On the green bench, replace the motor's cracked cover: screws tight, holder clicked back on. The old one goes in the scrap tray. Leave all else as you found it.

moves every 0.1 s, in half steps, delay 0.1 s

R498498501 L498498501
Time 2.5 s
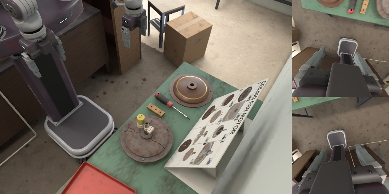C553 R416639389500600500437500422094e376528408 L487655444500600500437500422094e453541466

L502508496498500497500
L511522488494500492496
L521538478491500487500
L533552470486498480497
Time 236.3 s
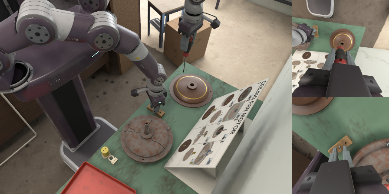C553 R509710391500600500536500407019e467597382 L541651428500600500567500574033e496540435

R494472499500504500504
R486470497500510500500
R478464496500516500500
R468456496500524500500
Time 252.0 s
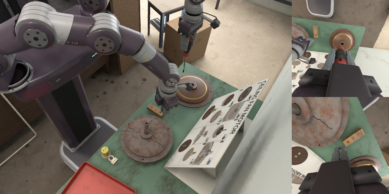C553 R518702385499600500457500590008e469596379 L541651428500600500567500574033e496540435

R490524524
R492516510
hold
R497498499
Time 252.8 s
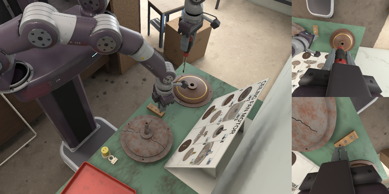C553 R517707389500600500456500590008e469599381 L541651428500600500567500574033e496540435

R500514500
R497510499
R497508499
hold
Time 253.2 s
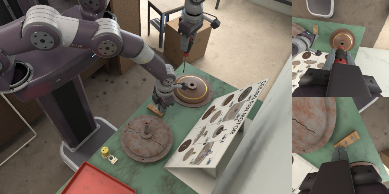C553 R517710389500600500456500590008e470602381 L541651428500600500567500574033e496540435

hold
R497500499
hold
hold
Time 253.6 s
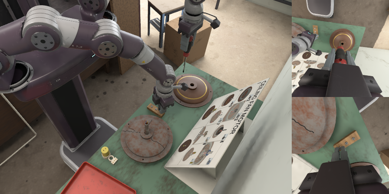C553 R517710389500600500456500590008e470603381 L541651428500600500567500574033e496540435

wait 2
R497500499
R497502499
R497504499
hold
R497500499
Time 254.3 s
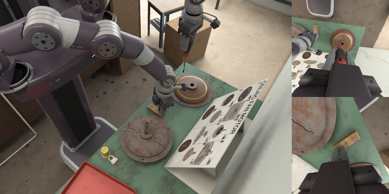C553 R517711389500600500456500590008e470604381 L541651428500600500567500574033e496540434

hold
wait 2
R498498501500498500514
R498498501500498500511
R497498499
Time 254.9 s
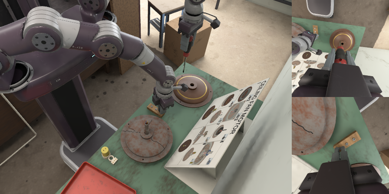C553 R517711389499600500456500590022e470604381 L541651428500600500567500574033e496540434

hold
R497496499
R497490499
R497484499
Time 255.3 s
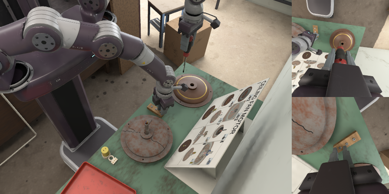C553 R517711389500600500455500590019e470603381 L541651428500600500567500574033e496540434

R497476499
R496472498500496500506
R494468495500490500500
R490460492500480500517
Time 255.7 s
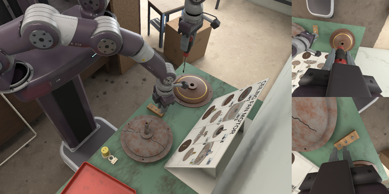C553 R517706389500600500453500589025e469598380 L541651428500600500567500574033e496540435

R489444488500470500500
R486438483500466500511
R483444475500464500500
R477458467501464502509
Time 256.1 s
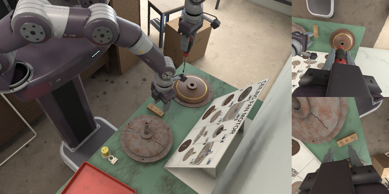C553 R515695386501600500436500577048e467585378 L541651428500600500567500574033e496540435

R472470456501462502500
R470480450498462501509
R471486447498464501500
R470488446500466500506
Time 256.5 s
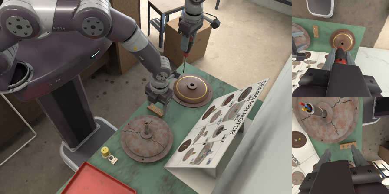C553 R510690377500600500417500556066e465578372 L541651428500600500567500574033e496540434

R468492440500470500500
R467496435498478501500
R465504429498486501500
R470506436500492500500
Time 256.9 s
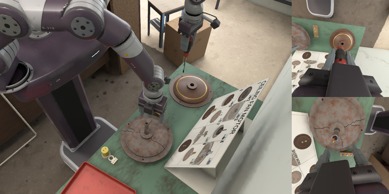C553 R503689364500600500408500539072e462574363 L541651428500600500567500574033e496540435

R475504449500496500500
R484500470498498501500
R491498487
hold
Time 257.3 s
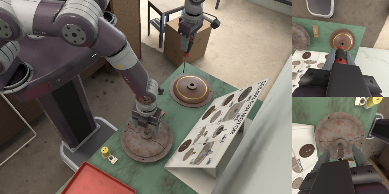C553 R499690355500600500407500536072e461574359 L541651428500600500567500574033e496540435

hold
hold
R500510500500500500492
R502520499
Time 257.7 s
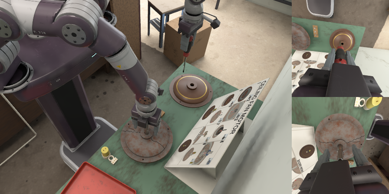C553 R499690355500600500407500536072e462574359 L541651428500600500567500574033e496540435

R502524499
R500522500
R498520501
R498516501
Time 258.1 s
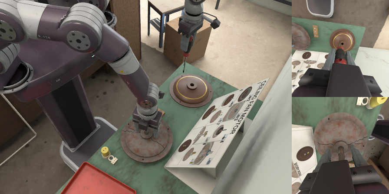C553 R500695354499600500407499536064e463579359 L541651428500600500567500574033e496540435

R497512499
R497508499
R496510501
R494512499
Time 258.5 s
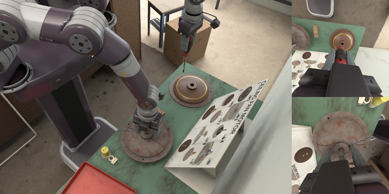C553 R500697355500600500407500536064e464580359 L540651429500600500567500574033e496540435

R494514499
hold
R493516500
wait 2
R492510498
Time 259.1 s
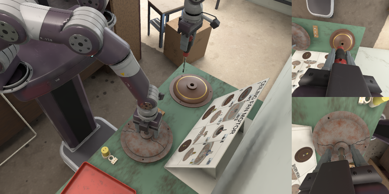C553 R500697355500600500407500536064e464580359 L540651429500600500567500574033e496541435

R492502498
R494496499504500499500
R496492501509500496500
R497490502515500494500
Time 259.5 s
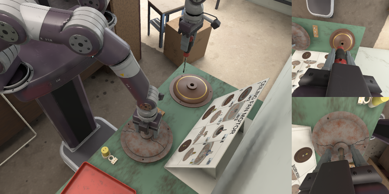C553 R500696355501600503407500536064e463579358 L541651428500600500567500574033e496540435

R495492503523500491500
R498496504529500489500 L496498501
R499498503531500488500
R502500503531500488500
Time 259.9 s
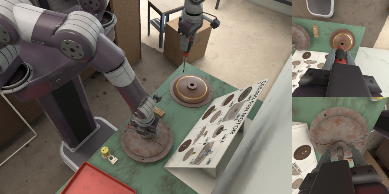C553 R500696356508597522407499536064e461580351 L541651428500600500567500574033e496540435

R501498504531500488500
R498498504530500487500
R498498501528500488500
R498498501525500490500
